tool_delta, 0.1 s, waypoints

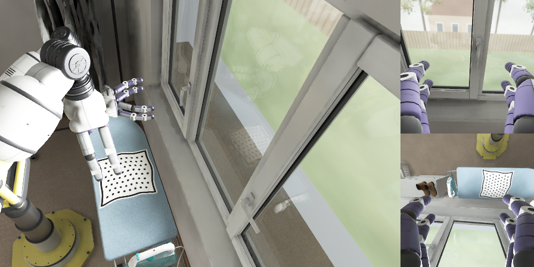R -240 735 532, 12 99 -5, -40 9 91, 196, tips 29 -111 234, 29 111 235, -29 111 235, -29 -111 235. L -173 945 1030, 93 0 37, 37 -2 -93, 202, tips 29 116 234, 29 -117 235, -29 -117 235, -29 117 234. Camera 2259, 10 75 65, 99 -14 0

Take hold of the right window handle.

R482480511508492493485t500506501i500492502m500492502r500508502 L500500500500500499500t500501500i500501500m500500500r500500501
